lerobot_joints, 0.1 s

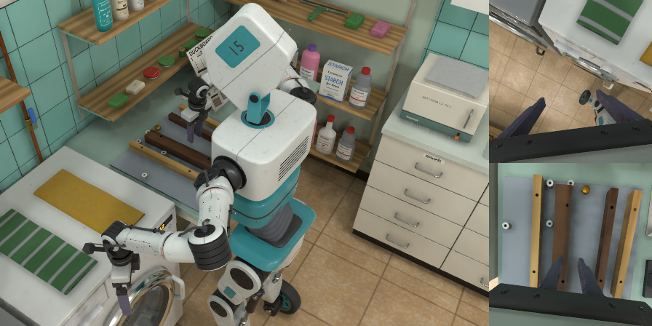R joints 98 38 -109 110 -95 73 74, 448 -152 909, 11 -1 -99, -2 -100 1, 37. L joints 55 135 -79 130 100 -64 35, 150 518 947, 0 1 -100, 64 -77 -1, 128. Torso joints 390. Base. Camera -519 990 2254, 38 -60 -71, -82 -57 5
{"right_j1.pos": 98.4, "right_j2.pos": 37.7, "right_j3.pos": -109.3, "right_j4.pos": 110.0, "right_j5.pos": -95.3, "right_j6.pos": 73.1, "right_j7.pos": 74.2, "right_grip.pos": 29, "left_j1.pos": 55.2, "left_j2.pos": 135.2, "left_j3.pos": -79.0, "left_j4.pos": 130.2, "left_j5.pos": 99.6, "left_j6.pos": -63.9, "left_j7.pos": 35.3, "left_grip.pos": 100, "t1.pos": 390.4, "forward.pos": 0.0, "left.pos": 0.0, "turn_left.pos": 0.0}

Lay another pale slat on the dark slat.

{"right_j1.pos": 95.8, "right_j2.pos": 29.0, "right_j3.pos": -107.3, "right_j4.pos": 100.4, "right_j5.pos": -91.9, "right_j6.pos": 73.7, "right_j7.pos": 71.0, "right_grip.pos": 29, "left_j1.pos": 55.2, "left_j2.pos": 135.2, "left_j3.pos": -79.0, "left_j4.pos": 130.2, "left_j5.pos": 99.8, "left_j6.pos": -64.0, "left_j7.pos": 35.2, "left_grip.pos": 100, "t1.pos": 390.0, "forward.pos": -0.1, "left.pos": 0.0, "turn_left.pos": 0.0}
